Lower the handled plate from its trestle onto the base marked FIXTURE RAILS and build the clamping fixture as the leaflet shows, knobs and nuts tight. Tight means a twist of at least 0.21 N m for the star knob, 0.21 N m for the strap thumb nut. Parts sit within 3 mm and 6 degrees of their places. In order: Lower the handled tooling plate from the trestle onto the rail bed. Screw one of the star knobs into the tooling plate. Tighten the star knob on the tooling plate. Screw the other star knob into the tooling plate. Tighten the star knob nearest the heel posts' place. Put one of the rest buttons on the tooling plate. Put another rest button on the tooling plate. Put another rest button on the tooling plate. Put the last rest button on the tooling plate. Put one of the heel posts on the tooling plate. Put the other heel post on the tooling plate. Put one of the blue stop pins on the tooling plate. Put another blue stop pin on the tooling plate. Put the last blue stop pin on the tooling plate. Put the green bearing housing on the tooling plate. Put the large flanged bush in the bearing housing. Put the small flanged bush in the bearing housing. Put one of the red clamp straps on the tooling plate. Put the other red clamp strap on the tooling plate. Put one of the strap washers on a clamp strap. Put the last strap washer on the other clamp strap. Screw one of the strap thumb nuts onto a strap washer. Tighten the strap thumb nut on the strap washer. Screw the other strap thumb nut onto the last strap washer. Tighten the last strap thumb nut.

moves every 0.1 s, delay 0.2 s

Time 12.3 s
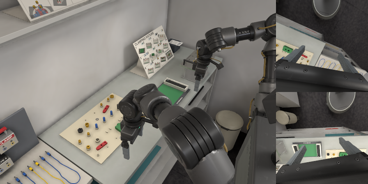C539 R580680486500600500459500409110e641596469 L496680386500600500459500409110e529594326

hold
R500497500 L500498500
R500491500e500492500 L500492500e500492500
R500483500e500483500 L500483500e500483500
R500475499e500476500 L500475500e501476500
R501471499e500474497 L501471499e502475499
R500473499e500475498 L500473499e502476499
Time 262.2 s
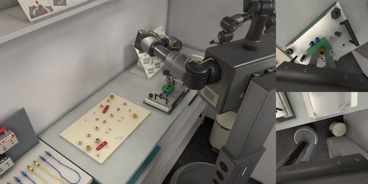C539 R642714587500600500557500582043e696620598 L555734560500600500600500509023e510639529

hold
hold
L499503499
L500507500
L500510500
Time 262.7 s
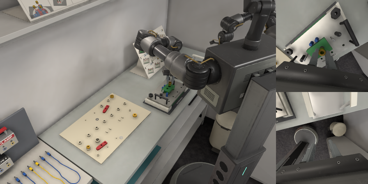C539 R642714587500600500557500582043e696620598 L555734560500600500600500509023e510639529

L500509500
hold
hold
hold
L500505500
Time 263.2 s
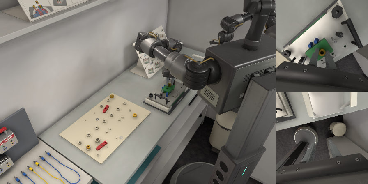C539 R642715587500600500557500582043e696620598 L555738560500600500600500509023e510642530

L500510500500500500515
L500509499500500500508
hold
hold
hold
hold
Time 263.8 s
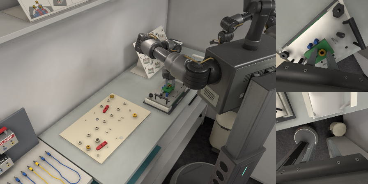C539 R642715587500600500557500582043e696620598 L555741560500600500600500509031e510644530

L500491500
L498483498e497484498
L490479491500500500503
L480482481
L469488470
L461494463500500500495
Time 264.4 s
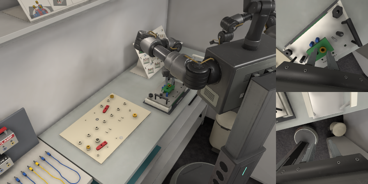C539 R642715587500600500557500582043e696620598 L554736559500600500600500509031e508640528

L456499459
L456500458
L457502457e464499453
L457503457e466497450
L457503458e468499446
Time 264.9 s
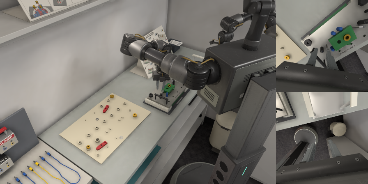C539 R642714587500600500557500582043e696620598 L536733541500600501600500509029e490637511

L456504458
L456505457
L456504457
L457503459
L457504458
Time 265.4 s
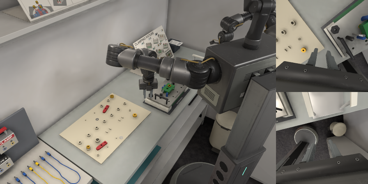C539 R642715587500600500557500582043e696620598 L514734520500600501600500509029e474638483

L457504458
L457504458
L457504458
L457504459
L456503458
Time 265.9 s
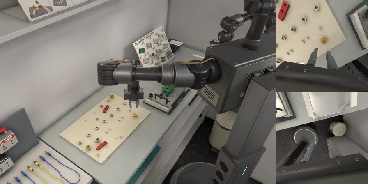C539 R642714587500600500557500582043e696620598 L492736499500600501600500509029e469640450

L456503458
L457503458
L457504459
L456504458e512508468
L456504458e511508474
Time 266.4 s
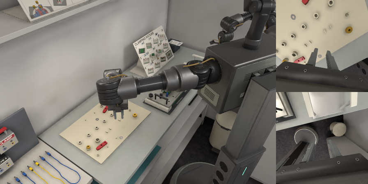C539 R642714587500600500557500582043e696620598 L471738479500600501600500509029e473643424

L457504458e511508479
L457503459
L458504459
L458504459
L463506465
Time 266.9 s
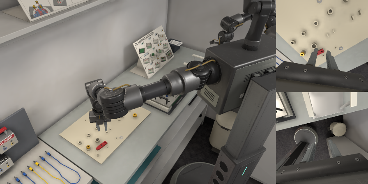C539 R642714587500600500557500582043e696620598 L449740458501600501600499509029e478646411

L470508472
L481511483
L491512492
L498509499
hold
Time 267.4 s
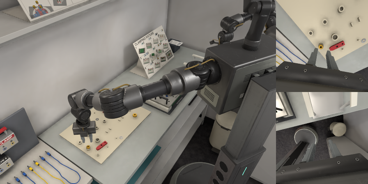C539 R642714587500600500557500582043e696620598 L432744442501600501600499509029e478646412

hold
hold
L500500500
L500502500
L501510500
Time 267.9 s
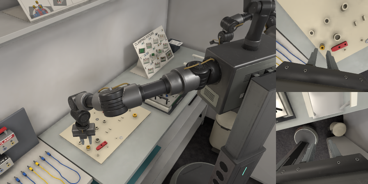C539 R642714587500600500557500582043e696620598 L432746442500600500600500509029e477646413

L501518500
L501522501
L500521501
L500514500
hold
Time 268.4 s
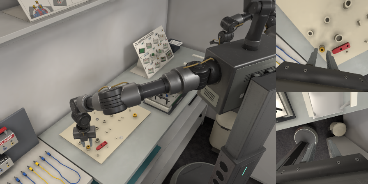C539 R642714587500600500557500582043e696620598 L432752442500600500600500509029e476646416

hold
hold
L500500500500500500471
L500500501
hold
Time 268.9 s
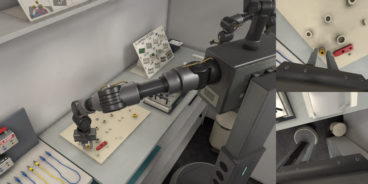C539 R642714587500600500557500582043e696620598 L432755442500600500600500509029e475647418

hold
hold
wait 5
L501492501
L502484502
L507478507500501500500
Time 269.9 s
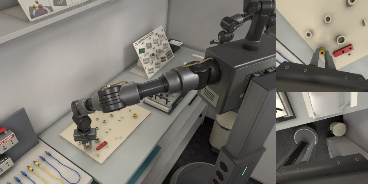C539 R642714587500600500557500582043e696620598 L432756442500600500600500509019e475647418

L515477515
L527480525500501500500
L536485534500501500500
L541490538499502500500
L542492539500502499500
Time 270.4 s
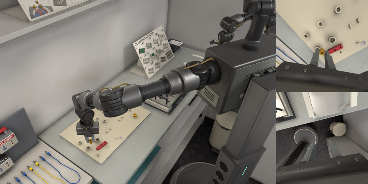C539 R642714587500600500557500582043e696620598 L438746447500600500600500508019e477646412

L543492541500502499500
L543492541500502499500
L543493540500502499500
L543493540500502499500
L543492541500502500500
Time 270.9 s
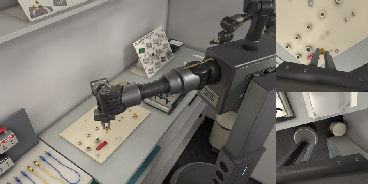C539 R642714587500600500557500582043e696620598 L458742467499600500600501505019e476645416

L543492541500502500500
L543492541
L543493540500502499500e490493549
L543492541e492492555
L542492540500502500500e495492557
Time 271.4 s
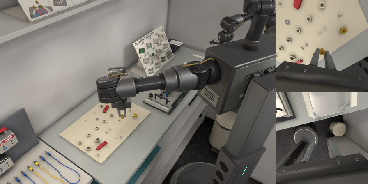C539 R642714587500600500557500582043e696620598 L479738487499600500600501502019e471644433

L543493540500502500500e500495560
L542492541e503493561
L543492541500502499500
L543492540500502499500
L544492540500502499500
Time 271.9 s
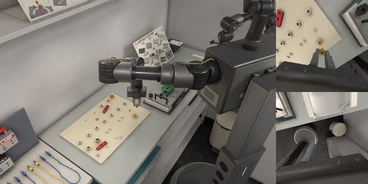C539 R642714587500600500557500582043e696620598 L501735507499600500600501499019e470641462

L543492540500502500500e521491562
L543493540500502500500e527488562
L542493541501502500500e531490558
L543494540500502500500e532495553
L543494540e534495550
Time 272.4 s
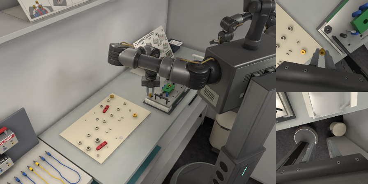C539 R642714587500600500557500582043e696620598 L522731527500600500600500495019e479637493

L543497540500502500500
L541499540501502500500
L536505534
L529509527501501499500
L517513516
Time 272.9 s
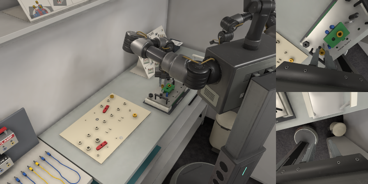C539 R642715587500600500557500582043e696620598 L543729547499600499600501492019e497636518

L507513507
L500510501
hold
L500501499
hold
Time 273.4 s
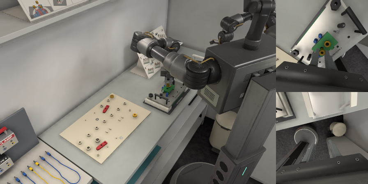C539 R642714587500600500557500582043e696620598 L551734555500600500600500491019e504640525

hold
hold
hold
L500504499
L500508499
L500510499
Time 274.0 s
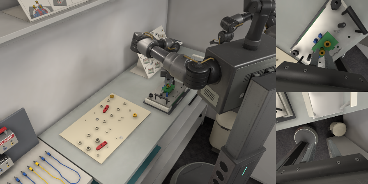C539 R642714587500600500557500582043e696620598 L551735554500600500600500491019e504641525

L500508500
hold
hold
hold
L500505499
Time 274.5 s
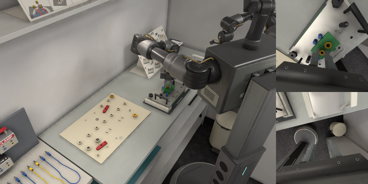C539 R642715587500600500557500582043e696620598 L551738554500600500600500491019e505643526

L500510500500500500515
L500509500500500500508
hold
hold
hold
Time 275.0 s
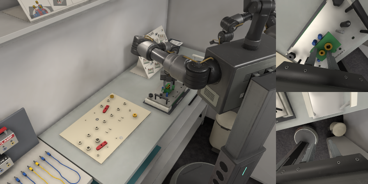C539 R642715587500600500557500582043e696620598 L551741554500600500600500491034e505645526

hold
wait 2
L499491500
L497482499500500500505
L487478496500501500500
L476482491
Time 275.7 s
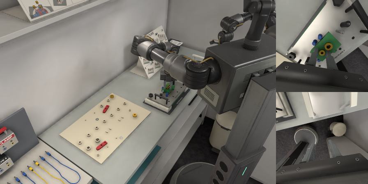C539 R642715587500600500557500582043e696620598 L551740554500600500600500491027e505645526

L460488487500502500497e474486474
L450496484500503500500e467490466
L444502482500504500500
L443505481499503500500
L444507481499503500500
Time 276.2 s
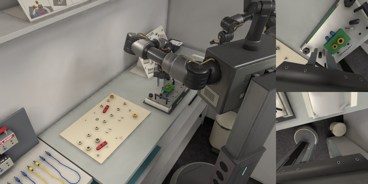C539 R642715587500600500557500582043e696620598 L537733550500600500599500488029e494638516

L444507482500503500500
L444508483500503501500
L443508482500503501500e481499464
L443509481500504500500
L443508482501504500500
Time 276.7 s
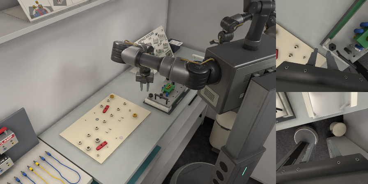C539 R642714587500600500557500582043e696620598 L509736541500600500599500483029e480639495

L444509482500503500500
L444508482500503501500
L444508482500503501500
L444508482500503501500
L444508482500503500500
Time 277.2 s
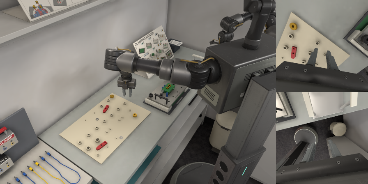C539 R642714587500600500557500582043e696620598 L481740532500600500597500477029e473640480

L445509482500503500500
L452510485500503500500
L461511488500502501500
L477513493
L490512497
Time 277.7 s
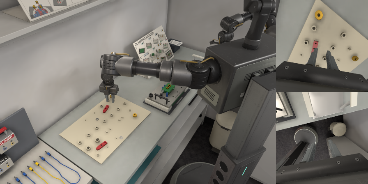C539 R642714587500600500557500582043e696620598 L454745523501600500596499472029e472643474

L498509499
hold
hold
hold
L500510500501502500500
